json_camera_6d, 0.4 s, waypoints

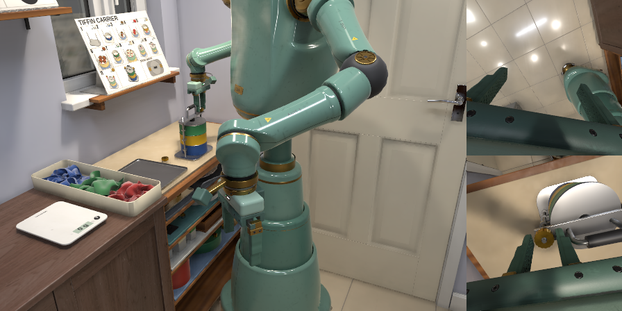R -143 -207 1778, 3 92 40, -46 37 -81, 35. L 15 171 812, 3 92 40, -41 -35 84, 110. Base. Camera 1489, -3 -92 -40
{"right": {"position": [-0.143, -0.207, 1.778], "rotation": [0.886, 0.159, -0.436, -0.463, 0.365, -0.808], "gripper": 0.035}, "left": {"position": [0.015, 0.171, 0.812], "rotation": [-0.913, 0.186, -0.363, -0.407, -0.353, 0.842], "gripper": 0.110}, "base": [0.000, 0.000, 0.000]}

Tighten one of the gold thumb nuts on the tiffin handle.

{"right": {"position": [-0.143, -0.207, 1.779], "rotation": [0.970, -0.123, 0.211, 0.242, 0.378, -0.894], "gripper": 0.035}, "left": {"position": [0.015, 0.171, 0.812], "rotation": [-0.913, 0.185, -0.364, -0.408, -0.353, 0.842], "gripper": 0.110}, "base": [0.000, 0.000, 0.000]}
